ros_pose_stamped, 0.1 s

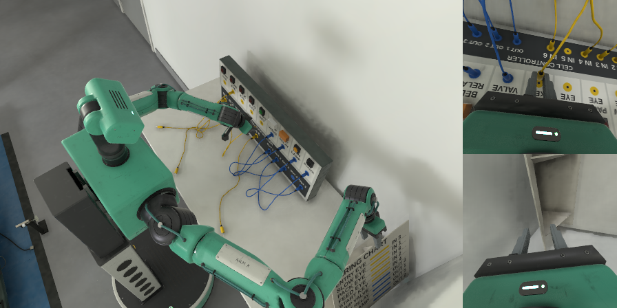R 570 -651 1096, 10 -51 -85, 11 86 -50, 44. L 653 22 993, 63 -8 -77, 13 99 1, 13. Base. Camera -26 -627 2127, 37 43 -82, 77 -64 0
right_pose: {position: {x: 0.5700, y: -0.6514, z: 1.0957}, orientation: {x: 0.037, y: 0.962, z: -0.262, w: 0.064}}
right_gripper: {position: 0.0437}
left_pose: {position: {x: 0.6534, y: 0.0219, z: 0.9930}, orientation: {x: 0.062, y: 0.938, z: -0.020, w: 0.340}}
left_gripper: {position: 0.0127}
base: {forward: 0.0000, left: 0.0000, turn_left: 0.000}

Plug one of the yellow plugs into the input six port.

right_pose: {position: {x: 0.5708, y: -0.6544, z: 1.0922}, orientation: {x: 0.037, y: 0.962, z: -0.263, w: 0.066}}
left_pose: {position: {x: 0.6565, y: 0.0217, z: 0.9930}, orientation: {x: 0.062, y: 0.938, z: -0.020, w: 0.340}}
left_gripper: {position: 0.0000}
